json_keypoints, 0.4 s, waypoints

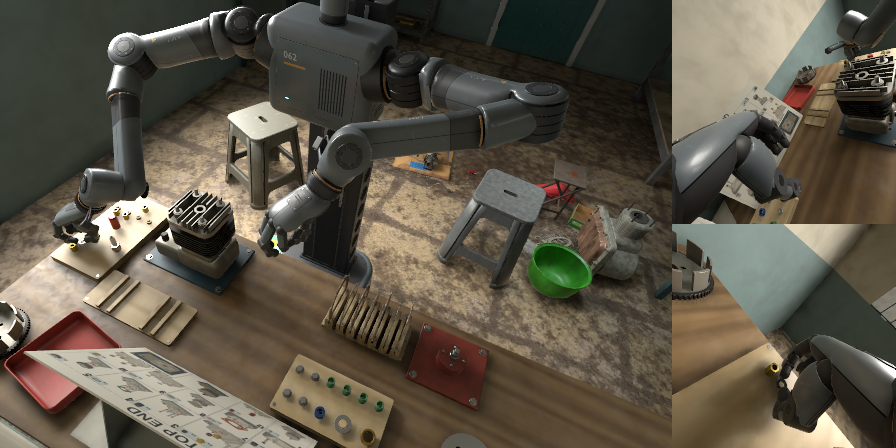R 588 -411 4, 0 0 -100, 34 -94 0, 4, tips 17 31 107, 25 59 109, 6 45 65, -13 42 58. L 505 144 243, 0 0 -100, -83 56 0, 47, tips 17 -15 124, 26 -78 125, 6 -78 125, -13 -40 66. Base. Camera 947 399 832, -65 -24 -72, -43 90 9
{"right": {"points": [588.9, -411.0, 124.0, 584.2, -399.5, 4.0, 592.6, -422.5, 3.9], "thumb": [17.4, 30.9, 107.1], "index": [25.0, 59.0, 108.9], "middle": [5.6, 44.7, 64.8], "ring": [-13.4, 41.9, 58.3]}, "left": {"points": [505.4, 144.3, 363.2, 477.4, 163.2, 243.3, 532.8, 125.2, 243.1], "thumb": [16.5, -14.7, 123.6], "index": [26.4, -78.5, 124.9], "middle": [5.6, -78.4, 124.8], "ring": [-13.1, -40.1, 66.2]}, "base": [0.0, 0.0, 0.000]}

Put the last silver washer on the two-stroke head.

{"right": {"points": [587.7, -409.4, 147.8, 583.7, -399.8, 27.8, 590.7, -419.0, 27.8], "thumb": [18.3, 40.9, 103.2], "index": [24.0, 49.9, 103.9], "middle": [5.6, 44.7, 64.6], "ring": [-13.4, 42.9, 57.3]}, "left": {"points": [505.2, 144.3, 363.2, 477.1, 163.3, 243.2, 532.7, 125.2, 243.1], "thumb": [16.4, -14.9, 123.6], "index": [26.3, -79.2, 125.0], "middle": [5.6, -78.7, 124.8], "ring": [-13.4, -40.0, 65.5]}}
